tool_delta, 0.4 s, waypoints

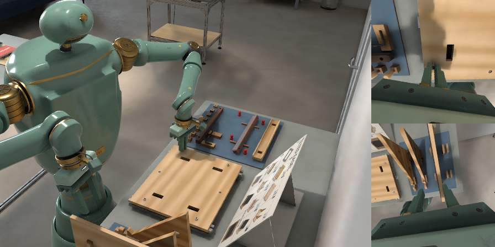R -224 723 697, 23 97 -12, -40 -2 -92, 45. L 12 981 1258, 0 100 0, -64 0 -77, 9. Base. Camera 1037, 1 56 83, 100 -2 0

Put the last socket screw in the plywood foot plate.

R500500500 L500500504500500500498 B500500500
